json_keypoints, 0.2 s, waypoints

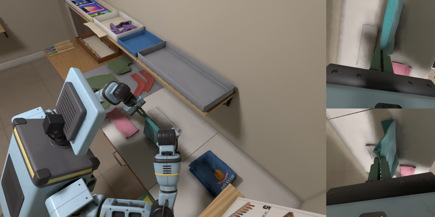R 571 -255 994, 38 28 -88, -92 0 -40, 4. L 572 -34 991, 38 -35 -86, -91 1 -41, 4. Base. Camera 195 -604 1831, 44 49 -75, 76 -64 3
{"right": {"points": [524.9, -287.9, 1099.5, 582.0, -254.9, 998.6, 560.1, -254.8, 989.1]}, "left": {"points": [527.1, 8.5, 1094.1, 561.5, -34.0, 986.7, 583.2, -34.2, 996.3]}, "base": [0.0, 0.0, 0.000]}

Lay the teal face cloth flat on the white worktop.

{"right": {"points": [506.8, -288.1, 1083.9, 562.2, -254.8, 982.2, 542.3, -254.7, 973.7]}, "left": {"points": [509.0, 8.4, 1079.6, 544.2, -33.9, 972.5, 563.0, -34.1, 980.7]}, "base": [0.2, -0.1, 0.000]}
